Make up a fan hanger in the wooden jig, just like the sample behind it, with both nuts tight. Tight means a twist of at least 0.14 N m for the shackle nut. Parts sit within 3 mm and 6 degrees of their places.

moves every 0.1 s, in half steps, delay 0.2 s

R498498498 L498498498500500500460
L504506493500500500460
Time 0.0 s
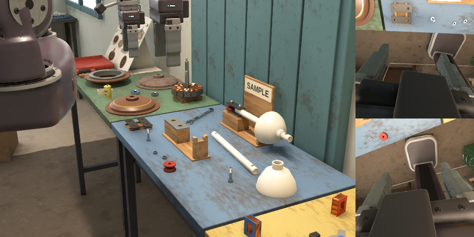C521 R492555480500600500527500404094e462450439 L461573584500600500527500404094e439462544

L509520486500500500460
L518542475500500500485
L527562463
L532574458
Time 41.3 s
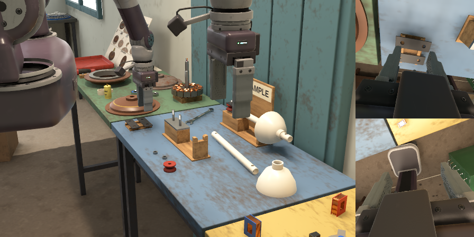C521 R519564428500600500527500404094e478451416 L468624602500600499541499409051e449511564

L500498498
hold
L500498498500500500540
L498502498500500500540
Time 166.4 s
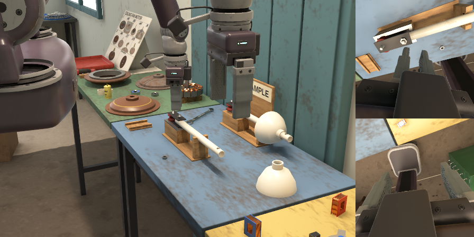C521 R519564427500600500527500404094e479451416 L495609558500600499495499400021e468491539

L481502449500464500500
L479508448500464500500
L478514450500464500500
L483524457498462500500
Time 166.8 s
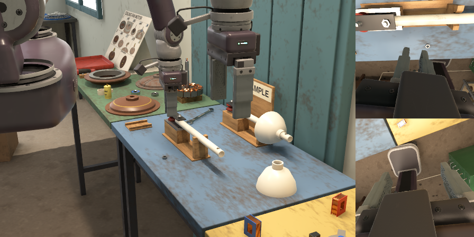C521 R519564427500600500527500404094e479451416 L491610548500600500522500403021e468489534

L484532462498462500500
L488540471500464500500
L491546477500464500500
L493548486500464500500
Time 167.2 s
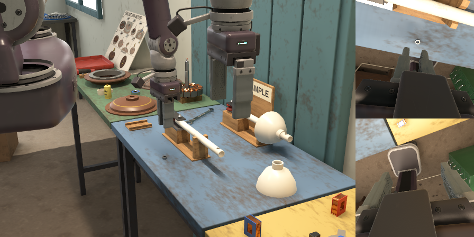C521 R519564427500600500527500404094e479451416 L488616539500600499548499412021e470491530

L494544490500466500500
L497538493500474498500
L497532495500482498500
L497522497
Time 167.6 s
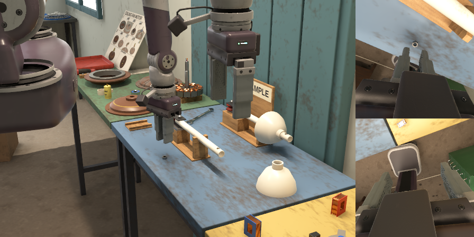C521 R519564427500600500527500404094e479451416 L487626536500600499569500427021e474500529

L498514498
L498506498
L498502500500500500500
hold
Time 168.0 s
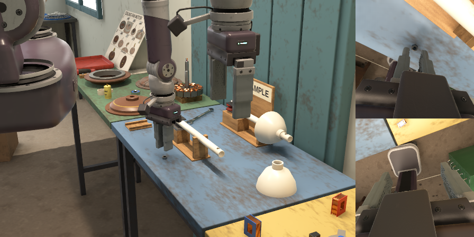C521 R519564427500600500527500404094e479451416 L486631536500600500573500432021e474505530

hold
L498502498
L498508498
L498514500
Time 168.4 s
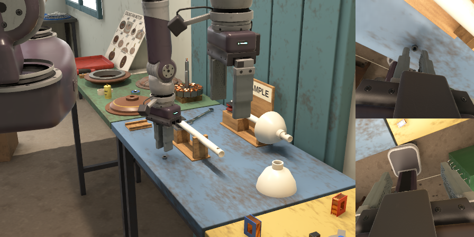C521 R519564427500600500527500404094e479451416 L486631536500600499573500432021e474505530

L498518500
L500520500
L498520500
L498516500
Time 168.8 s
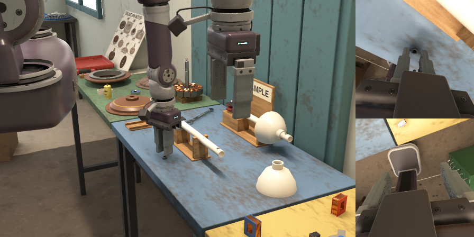C521 R519564427500600500527500404094e479451416 L486635536500600499573500432021e475508530

L498510500
L498504500
hold
hold
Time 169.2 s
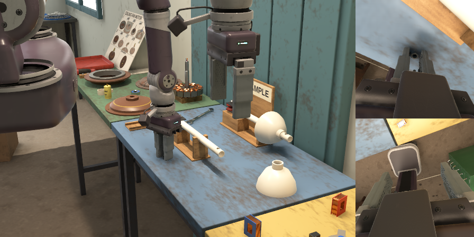C521 R519564427500600500527500404094e479451416 L486639536500600499573500431021e475512530

L498498498500500500479
hold
hold
hold
hold
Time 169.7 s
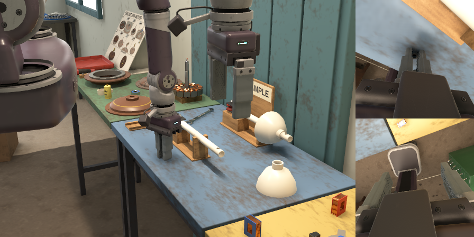C521 R519564427500600500527500404094e479451416 L486639536500600499573500431012e475512530

hold
L498490500
L498480500500498500500
L500464500500490500500
L500452498500480500500
L498438498500470500500
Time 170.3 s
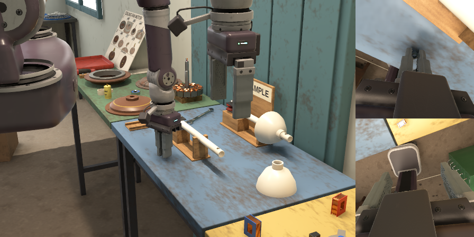C521 R519564427500600500527500404094e479451416 L486636536500600499574500432012e475511530

L498428500500466500500
L500422502500462502500
L499422506500462502500
L501428521500462502500
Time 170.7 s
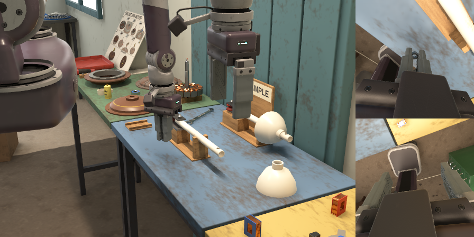C521 R519564427500600500527500404094e479451416 L487622536501600500587499450012e474498529

L504440538500462502500
L506460555500462502500
L509476570500462500500
L510488574500464500500
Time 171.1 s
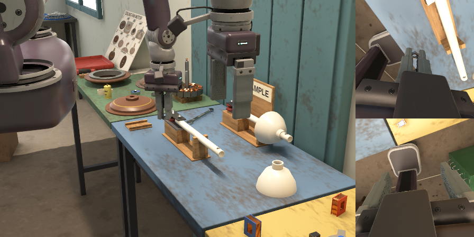C521 R519564427500600500527500404094e479451416 L488608542500600500597500476012e470485530

L510494574502464500500
L510494576502462500500
L508494576502462500500
L508494576502462500500
